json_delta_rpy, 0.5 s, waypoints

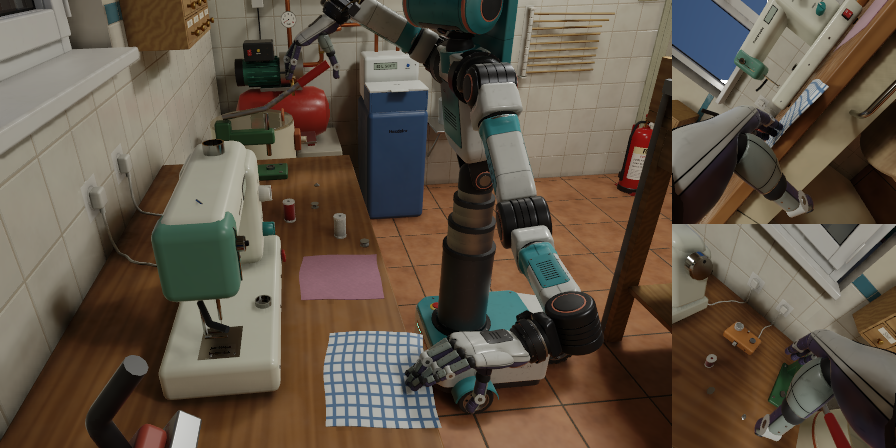R 471 90 322, 0 0 -100, 100 0 0, 93, tips 15 -10 122, 21 103 119, 4 105 123, -13 105 119, -28 101 98. L 321 790 -19, 55 18 -82, -84 10 -54, 93, tips 15 10 122, 21 -104 119, 4 -105 123, -13 -106 119, -28 -102 98. Camera 518 1350 574, -7 -88 -46, -100 9 -3

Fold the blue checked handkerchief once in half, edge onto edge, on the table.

{"right": {"position": {"x": 0.3, "y": 0.3, "z": 0.0}}, "left": {"position": {"x": -3.2, "y": -0.3, "z": -2.2}, "rotation": {"roll": 0.0, "pitch": 0.2, "yaw": -0.1}, "thumb": {"thumb_x": 0.0, "thumb_y": -0.4, "thumb_z": 0.1}, "index": {"index_x": 0.5, "index_y": 2.9, "index_z": 0.8}, "middle": {"middle_x": 0.0, "middle_y": -0.3, "middle_z": -1.1}}}
